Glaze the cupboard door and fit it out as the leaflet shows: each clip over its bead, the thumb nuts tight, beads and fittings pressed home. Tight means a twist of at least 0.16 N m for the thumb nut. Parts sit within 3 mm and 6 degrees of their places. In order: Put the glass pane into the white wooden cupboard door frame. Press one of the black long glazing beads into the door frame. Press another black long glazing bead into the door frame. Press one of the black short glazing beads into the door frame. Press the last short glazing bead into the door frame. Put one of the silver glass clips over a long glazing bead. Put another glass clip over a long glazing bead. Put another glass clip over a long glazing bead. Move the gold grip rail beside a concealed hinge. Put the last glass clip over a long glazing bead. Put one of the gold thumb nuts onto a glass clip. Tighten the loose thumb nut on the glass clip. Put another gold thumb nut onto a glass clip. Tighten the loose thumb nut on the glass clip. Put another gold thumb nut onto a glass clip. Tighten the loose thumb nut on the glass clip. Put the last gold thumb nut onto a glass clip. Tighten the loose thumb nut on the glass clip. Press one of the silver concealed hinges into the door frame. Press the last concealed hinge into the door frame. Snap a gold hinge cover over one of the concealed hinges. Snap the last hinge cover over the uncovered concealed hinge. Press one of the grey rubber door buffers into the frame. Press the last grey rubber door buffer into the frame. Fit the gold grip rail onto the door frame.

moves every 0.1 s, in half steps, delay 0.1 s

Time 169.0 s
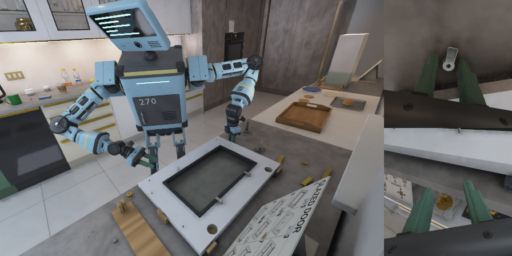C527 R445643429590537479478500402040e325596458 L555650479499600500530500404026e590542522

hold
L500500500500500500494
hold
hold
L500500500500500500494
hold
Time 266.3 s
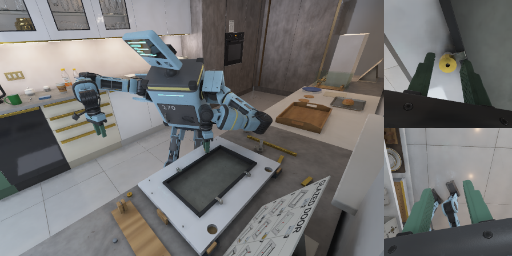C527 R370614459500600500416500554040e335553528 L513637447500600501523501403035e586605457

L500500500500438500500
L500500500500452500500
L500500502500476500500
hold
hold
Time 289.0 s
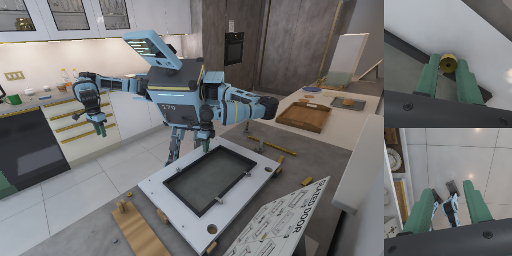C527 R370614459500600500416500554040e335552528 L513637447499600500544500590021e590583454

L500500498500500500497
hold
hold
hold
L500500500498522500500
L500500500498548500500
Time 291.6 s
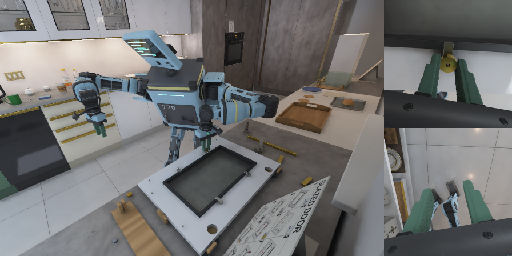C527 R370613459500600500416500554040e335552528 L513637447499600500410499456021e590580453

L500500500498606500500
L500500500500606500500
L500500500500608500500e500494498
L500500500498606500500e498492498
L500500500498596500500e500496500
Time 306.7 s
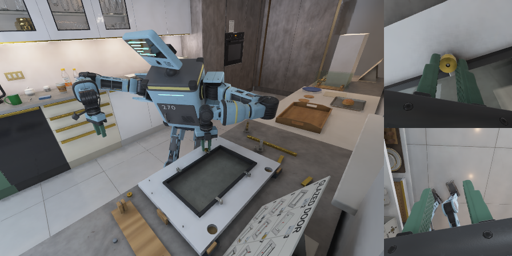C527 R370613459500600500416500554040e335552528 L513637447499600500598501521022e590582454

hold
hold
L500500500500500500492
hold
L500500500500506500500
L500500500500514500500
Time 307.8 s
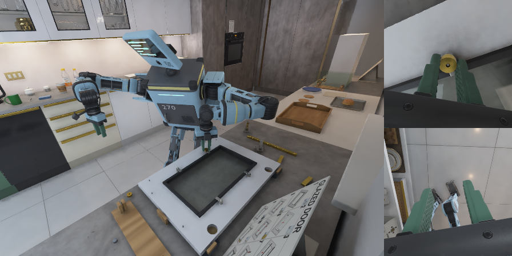C527 R370613459500600500416500554040e335552528 L513637447499600500599501512021e590583454

hold
hold
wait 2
L500500500500502500500
L498500500500506500500
L500500500500508500500
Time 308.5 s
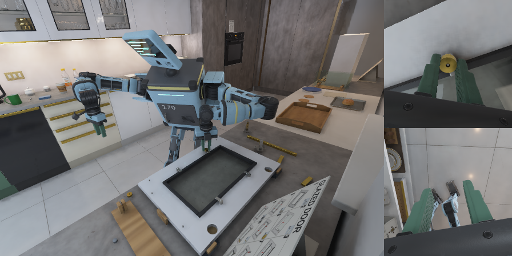C527 R370613459500600500416500554040e335552528 L513637447499600500599501512021e590583454

L500500500500508500500
hold
hold
hold
hold
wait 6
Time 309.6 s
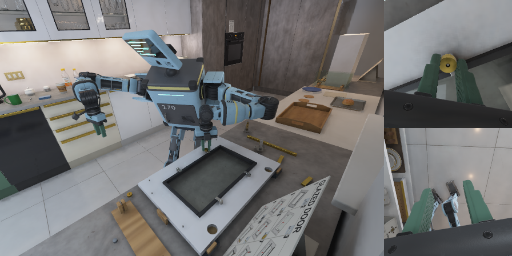C527 R370613459500600500416500554040e335552528 L513637447499600500600501508021e590583454

hold
L500500500500504500500
L500500500500508500500
L500500500500510500500
L500500500500498500500
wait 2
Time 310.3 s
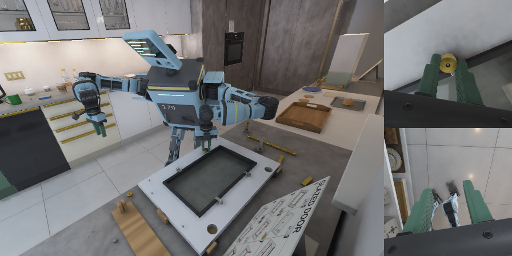C527 R370613459500600500416500554040e335552528 L513637447499600500600501506021e590583454

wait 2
L500500500500502500500
L500500500500506500500
L500500500500508500500
L500500500500500500500
hold
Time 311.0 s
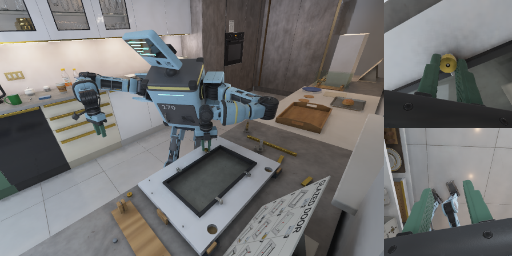C527 R370613459500600500416500554040e335552528 L513637447499600500600501505021e590583454

hold
hold
hold
L500500500500500500515
hold
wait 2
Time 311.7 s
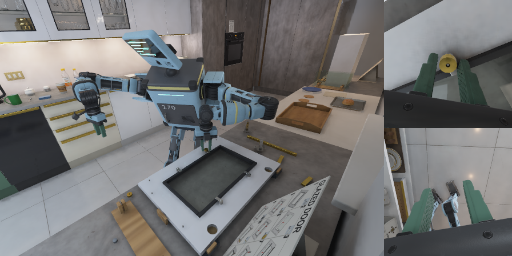C527 R370613459500600500416500554040e335552528 L513637447500600500600500506035e590583453

hold
hold
L502474500500496500500
L506450498500492500500
L521450486500482500500
L534464474500472500500
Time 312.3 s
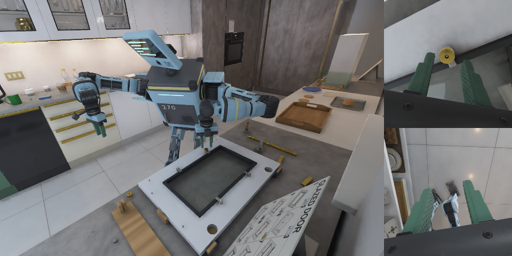C527 R370613459500600500416500554040e335552528 L514631446499600500599501511036e590581454

L544478467502466498500
L546490465502466498500
L548496465500466500500
L548496465498466500500
L546496469500466500500
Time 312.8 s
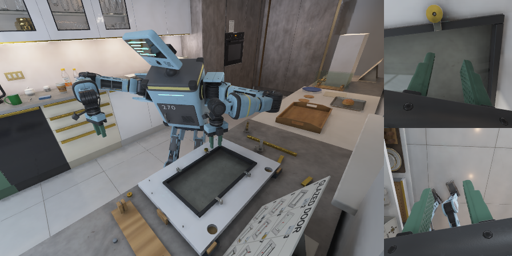C527 R370613459500600500416500554040e335552528 L526626437500600500591500541036e598578462

L546498469500466500500
L546498467500466500500
L546498467500466500500
L546498467500466498500
L548498467500466498500
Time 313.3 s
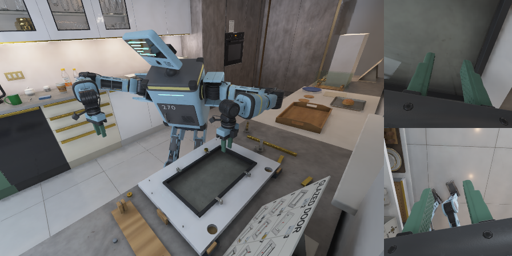C527 R370613459500600500416500554040e335552528 L538626429499600501574500567036e603576469

L548498465500466500500
L550498466498466500500
L552498468498466500500
L552498472500466500500
L552502474500466500500
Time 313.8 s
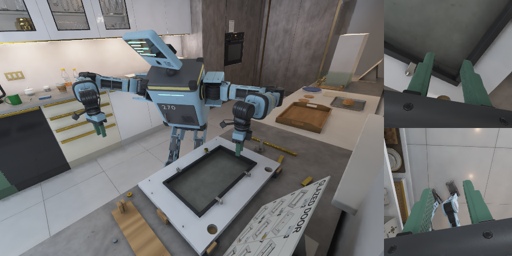C527 R370613459500600500416500554040e335552528 L552625420499600500549500587036e606575474

L554504474500466498500
L559502478500464498500
L559500480500466500500
L561500482500466500500
L561502482500466500500
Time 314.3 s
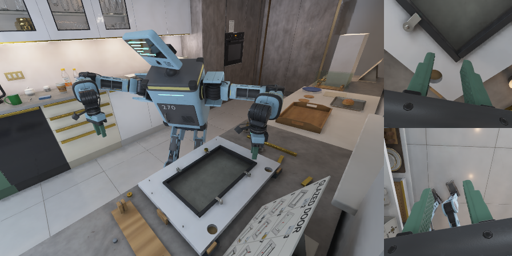C527 R370613459500600500416500554040e335552528 L567626414500600500518500598036e608574478

L561504480500466500500
L561504480500466498500
L561504480500466498500
L561504480500466500500
L559504478498466500500
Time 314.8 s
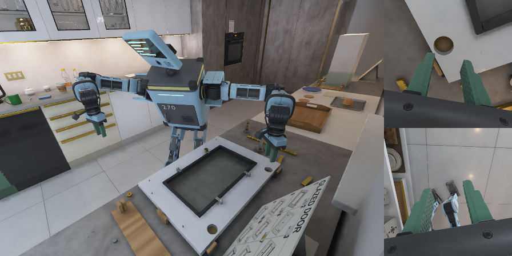C527 R370613459500600500416500554040e335552528 L584627408500600501486499599036e609574481

L558502476498466498500
L559502478500466498500
L557502480500468500500
L551504482500472500500
L543504485500476500500
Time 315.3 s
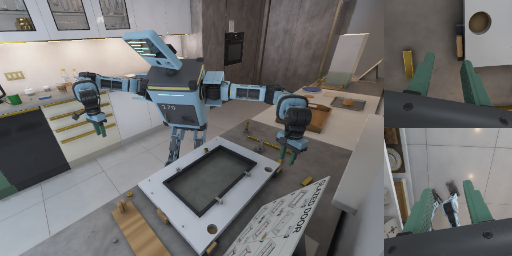C527 R370613459500600500416500554040e335552528 L599627402499600500456500590036e609574479

L531502490500480498500
L522502494500486498500
L514500497500492500500
L510500497500496500500
hold
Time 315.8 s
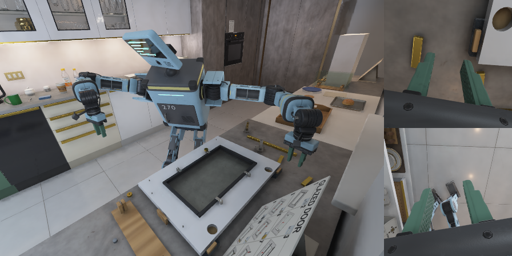C527 R370613459500600500416500554040e335552528 L606628401500600501444499583036e608575477

hold
hold
B503498501
B512493504
B524485507
B536478510
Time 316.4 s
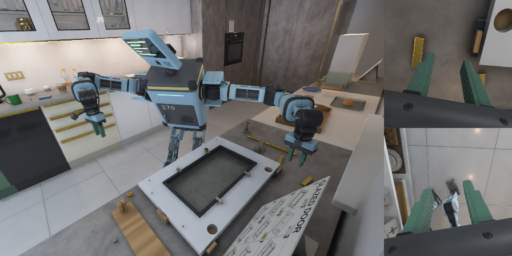C527 R369613456500600499415500553040e334552526 L606628400500600500443500582036e606575476

B545473513
B549470515
B551469516
B548471515
B542475513
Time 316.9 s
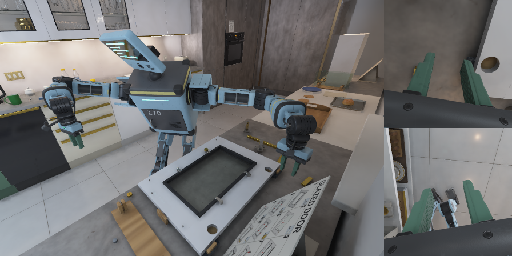C527 R351613431500600500413500549040e314552500 L591628386500600500439500579036e589575464

B533480510
B523486507
B510494503
hold
hold
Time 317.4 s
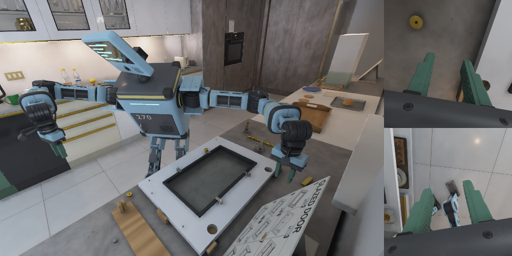C527 R343614416500600500411500546040e302552482 L583628379500600501437500578036e578575456

hold
hold
hold
hold
hold
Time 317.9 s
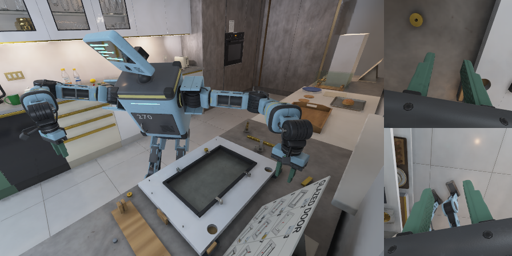C527 R343613417500600500411500546040e303552483 L584628379500600500437500578036e578575456

hold
hold
L505516482
L511536463500498500500
L516556447
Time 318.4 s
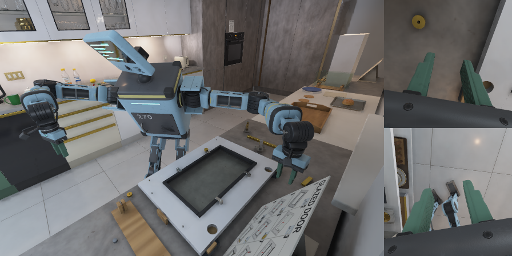C527 R343613418500600500411500546040e303552483 L585630377500600500437500577036e578576455

L518564439500498500500
L514564445
L511556455498498498500
L508544473
L503536490
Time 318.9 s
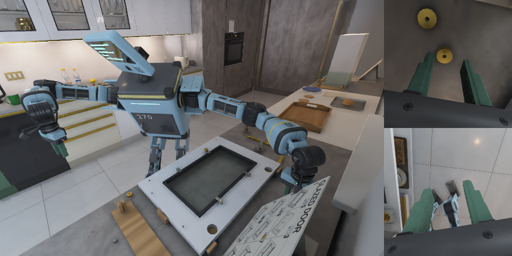C527 R343613417500600500411500546040e303552483 L588646363499600500435499576036e568583438

L502524498
L500514500
hold
L500502500
hold
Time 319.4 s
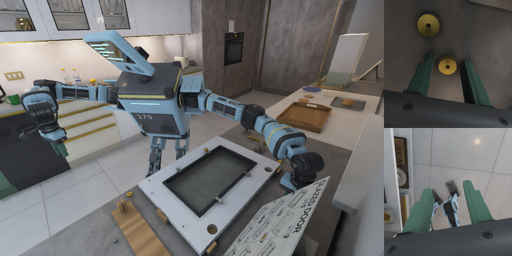C527 R343613417500600500411500546040e303552483 L588650363500600500435500576036e566586436

hold
L502500500500500500494
L504502502
hold
L502500500500500500494
hold
L500500500500500500494
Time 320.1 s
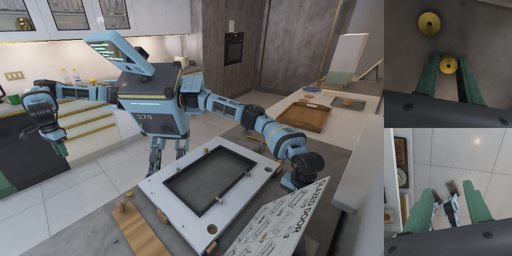C527 R343613417500600500411500546040e303552483 L589651363500600500435500576024e566586436

hold
hold
L498478504
L495454510500500500494
L484438525
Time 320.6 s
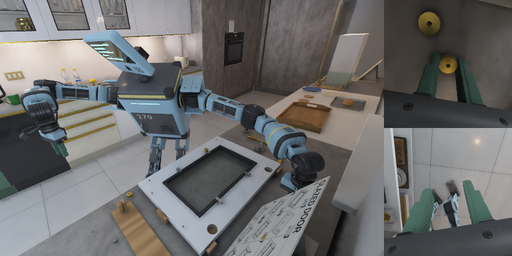C527 R343613417500600500411500546040e303552483 L589649363500600500435500576022e567585437

L469436538
L456446551
L446460560
L441476568
L439486570
